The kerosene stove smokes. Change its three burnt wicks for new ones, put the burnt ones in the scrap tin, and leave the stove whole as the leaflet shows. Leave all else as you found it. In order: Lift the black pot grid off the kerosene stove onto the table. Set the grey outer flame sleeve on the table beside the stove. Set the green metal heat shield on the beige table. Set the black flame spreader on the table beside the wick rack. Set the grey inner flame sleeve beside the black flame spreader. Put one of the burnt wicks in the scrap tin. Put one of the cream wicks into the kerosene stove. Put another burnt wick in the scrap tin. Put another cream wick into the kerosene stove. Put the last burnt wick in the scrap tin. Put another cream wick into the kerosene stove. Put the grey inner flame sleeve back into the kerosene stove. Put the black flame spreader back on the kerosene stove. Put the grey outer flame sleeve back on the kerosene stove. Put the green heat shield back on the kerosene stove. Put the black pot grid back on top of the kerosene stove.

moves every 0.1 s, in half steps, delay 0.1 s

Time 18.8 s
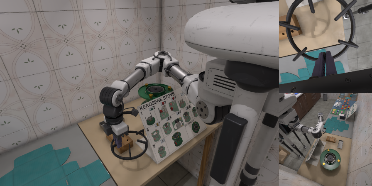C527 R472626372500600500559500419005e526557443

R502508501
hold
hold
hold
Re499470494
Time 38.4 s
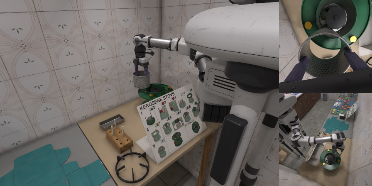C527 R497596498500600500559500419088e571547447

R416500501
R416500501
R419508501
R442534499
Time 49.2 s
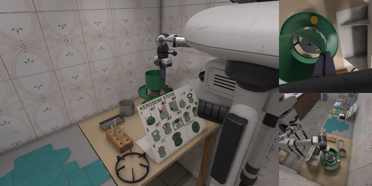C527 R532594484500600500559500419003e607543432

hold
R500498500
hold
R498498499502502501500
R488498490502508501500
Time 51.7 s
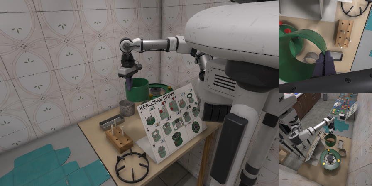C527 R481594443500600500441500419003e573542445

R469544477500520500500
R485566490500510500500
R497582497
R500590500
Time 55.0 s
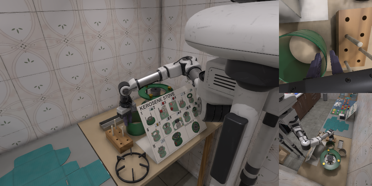C527 R476649439500600500431500428022e562567452

R500464503500498500510e504488498
R503446503500496500500
R505432504500494500500
R510418513500484500500
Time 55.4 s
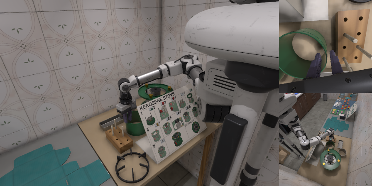C527 R476642439500600500432500427022e564564451

R512410523500474500500
R517408530500468500500
R523410535500466500500
R530426543500466500500
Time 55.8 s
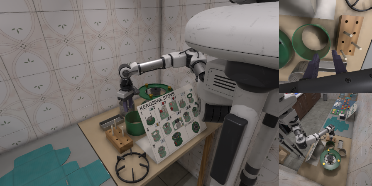C527 R479623443500600500445500416032e569555449

R533446548500464497500
R537464549500464497500
R539476550500464500500
R544488554500464500500
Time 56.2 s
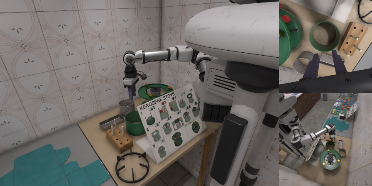C527 R486610453500600500469500405032e576551448

R548496558500464500500
R548500558500464500500
R548498558500464500500
R550498559500464500500
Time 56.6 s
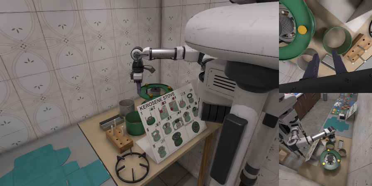C527 R496608465500600500496500400032e584554446

R550500562501464498500
R549502563501464498500
R549504563500464500500
R550502562500464500500
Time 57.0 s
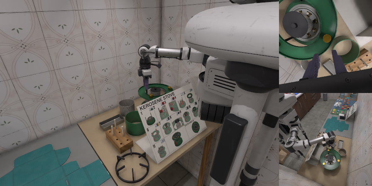C527 R507608478500600500523500403032e591556445

R549500561500464500500
R546502558500464500500
R541508554501466498500
R534520541501474498500
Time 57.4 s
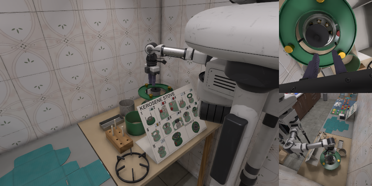C527 R517609491500600499548500412032e594559444

R522530526502486501500
R511532512502494501500
R502526504
R498516499
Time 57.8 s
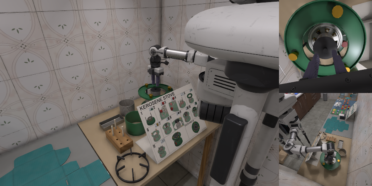C527 R523614498500600500559500419032e595562444

hold
hold
hold
R499506502500500500490
R499512502
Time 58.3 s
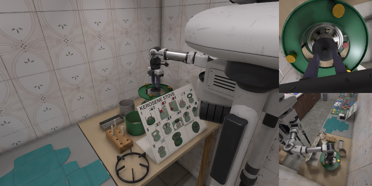C527 R523616497500600500559500420032e595563444

R502520501
R502524501
R502522501
R500516500
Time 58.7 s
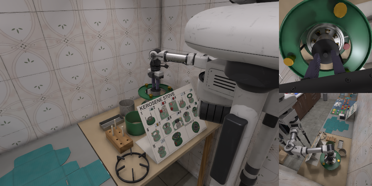C527 R523620498500600500559500420022e596565444

R501508498
hold
hold
hold
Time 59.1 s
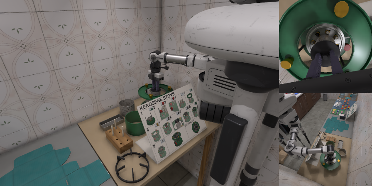C527 R523622498500600500559500420022e596566444

R500500500500500500495
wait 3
R500500500500500500495
hold
R500500500500500500496
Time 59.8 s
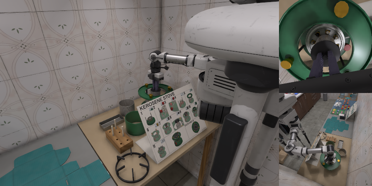C527 R523622498500600500559500420014e596566444

hold
R500500500500500500496
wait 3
R499492502
R499484502
R500474500
R501468498
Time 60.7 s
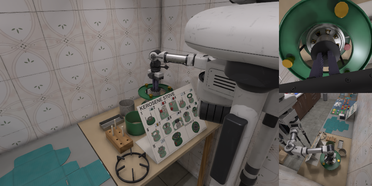C527 R523621498500600500559500420013e596565444

R501466498
R500468500
R500472500
R500478500
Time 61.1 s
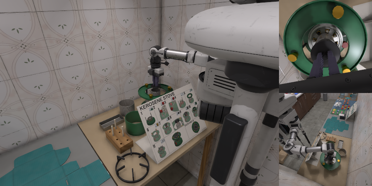C527 R523614498500600500559500420013e595562444

R500488500
hold
hold
hold
Re500478497
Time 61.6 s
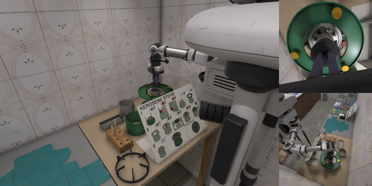C527 R523611498500600500559500420013e595560444

Re496450492
Re492436488
Re489436485
Re486436486
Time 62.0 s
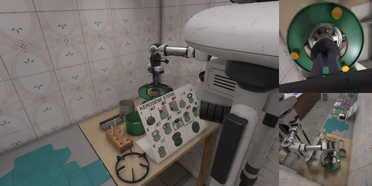C527 R523611498500600500559500420013e594552442

Re481438485
Re482448488
hold
hold
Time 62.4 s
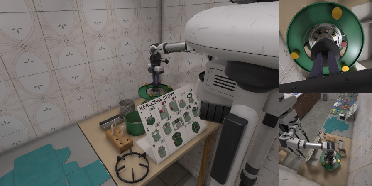C527 R523611498500600500559500419013e591539439

hold
hold
R481500485e498514506
R459502469e497532513
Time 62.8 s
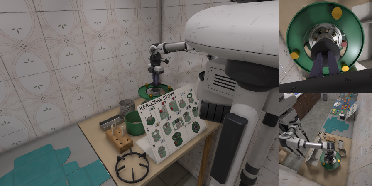C527 R523611498500600500559500420013e591538439

R434502454e485532519
R419502444e469518519
R413504439e461522522
R413504439e454522522
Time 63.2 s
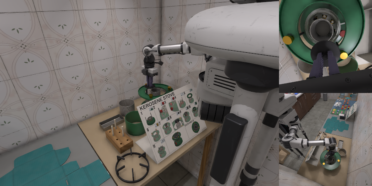C527 R510611489500600500559500420013e587544442

R414504437
R416502436
R417500434
R417500434
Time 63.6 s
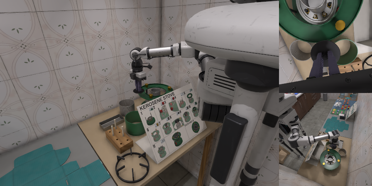C527 R491612475500600500559500419013e577546446

R417500434
R414500435
R413502436
R413504436
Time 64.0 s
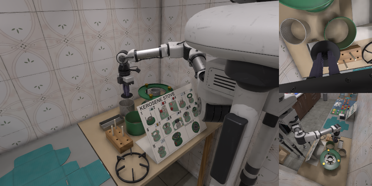C527 R473612461500600500559500420013e562545447

R411504435
R410500434
R410500436
R411502438
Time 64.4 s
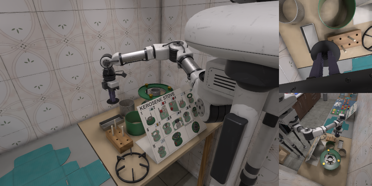C527 R453613447500600500559500419013e543546446

R416512439
R422524444
R437546454
R454564465
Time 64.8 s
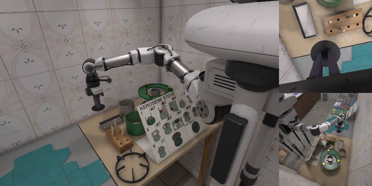C527 R435616434500600500559500419013e525549441

R477580481
R492584494
R500586500
R500588500
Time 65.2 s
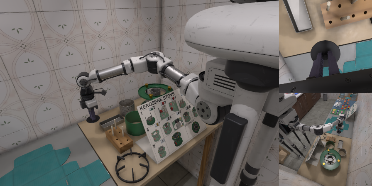C527 R429632429500600500559500419013e517558439

R501588498
R501586498
R501570498
R501552498
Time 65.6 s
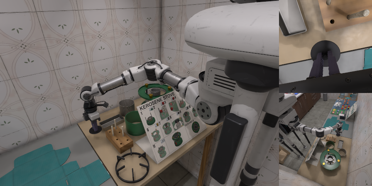C527 R429651429500600500559500420013e515568440

R500528500
hold
hold
hold
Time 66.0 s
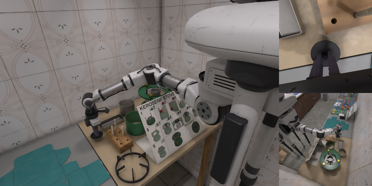C527 R429658429500600500559500420013e514572439

hold
R500508500
R500516500
R500526500
R499530502
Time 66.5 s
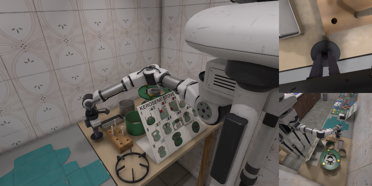C527 R429660429500600500559500420013e514573439

R500526500
R501518498
R500508500
R500502500
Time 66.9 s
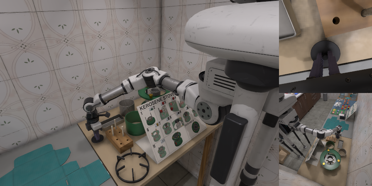C527 R429666429500600500559500420013e513576439

R500500500
hold
R500500500500500500516
hold
hold
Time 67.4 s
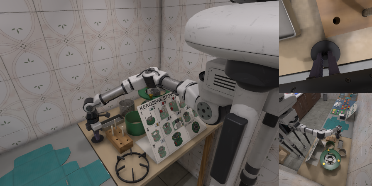C527 R429666429500600500559500420013e513576439

hold
hold
hold
R500484500
R501466498
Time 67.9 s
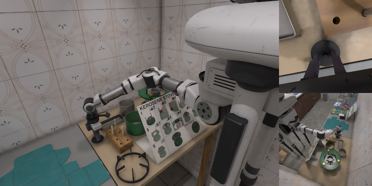C527 R429666429500600500559500420029e513576439

R503448500
R503438503500500500526
R505428504
R508418506
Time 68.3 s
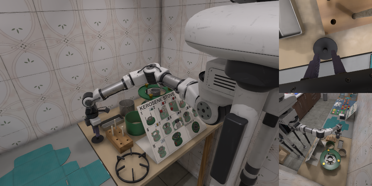C527 R429655429499600500559501420029e515570440

R511410512
R514404514498500499540
R529408521498500499533
R546418532
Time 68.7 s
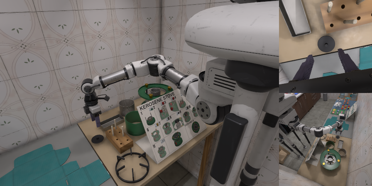C527 R431636431500600500559500420069e520560441

R562438548
R574456558
R581472562
R587480561e584476514
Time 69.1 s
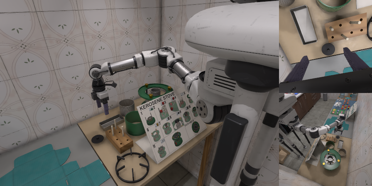C527 R444622440500600500559500420087e534551445

R589484562
R586484565
R585484567
R584484564
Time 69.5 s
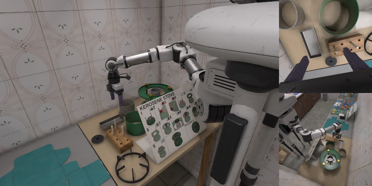C527 R463618454500600500559500420087e553547448

R586486563
R586486563
R586488563
R584490564
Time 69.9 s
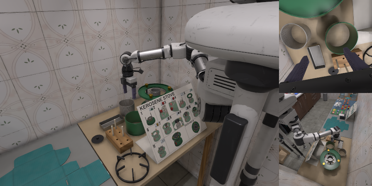C527 R482615468500600500559500420087e569546447

R584494561
R584498559
R583496560
R581494562
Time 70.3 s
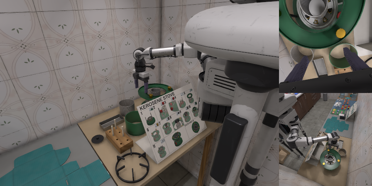C527 R500613481500600500560500420087e583547445

R581496559
R578502556
R560518544
R538534529
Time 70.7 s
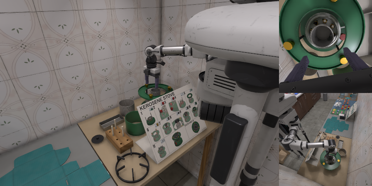C527 R518612494500600499559500420087e592549442

R517536514
R506526505
R500512500
R500504500
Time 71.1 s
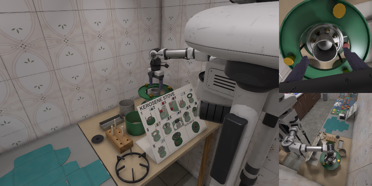C527 R523619497500600499560500420087e594552442

hold
hold
R498508499500500500495
R498516499
R500524500
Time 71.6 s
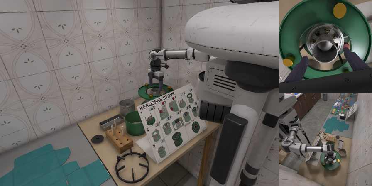C527 R523620497500600500559500420087e594553443

R500530503500500500497
R499532502
R499530502
R499526502
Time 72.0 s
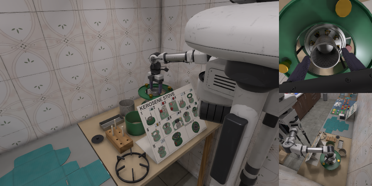C527 R523626498500600500559500420079e594556443

R499520502
R500510500
hold
R500500500
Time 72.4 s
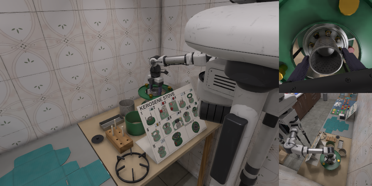C527 R523630498500600500559500420079e594558444

hold
R500500500500500500494
hold
R500500500
hold
R500500500500500500494
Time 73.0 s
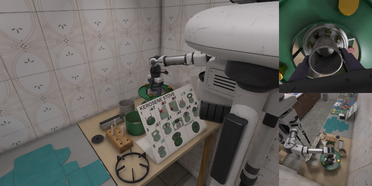C527 R523630498500600500559500420073e594558444

hold
R500500500500500500494
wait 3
R500494500
R501488498
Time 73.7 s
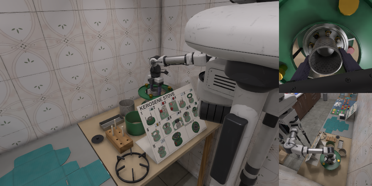C527 R523630498500600500559500420069e594558444

R501482498
R501476498
R500460500
R498444499
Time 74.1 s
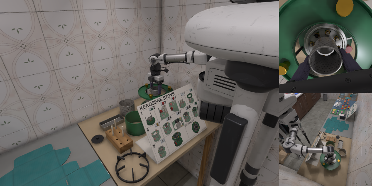C527 R523626498500600500559500420069e594556443

R498436499
R500432500
R502432501
R500434500
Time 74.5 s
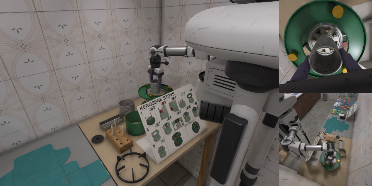C527 R523612498500600500559500420069e594550442

R498444499
R497458500
R499478502
hold
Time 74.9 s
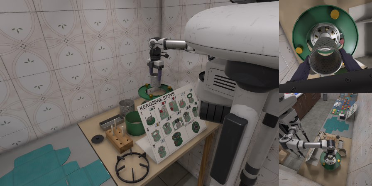C527 R522601498500600500559500420069e593545441

R501500498
hold
R497500497
R481502482
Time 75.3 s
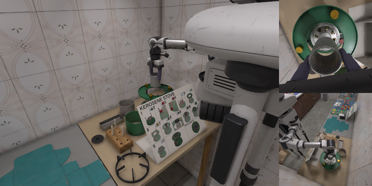C527 R523601497500600500559500420069e593544440

R465502464
R449504443e492508506
R436506430e487512510
R430508424e477504509
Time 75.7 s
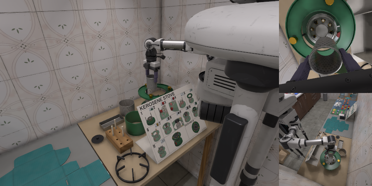C527 R514602488500600500559500420069e592544441

R428506423
R427504425
R426504426
R429506426
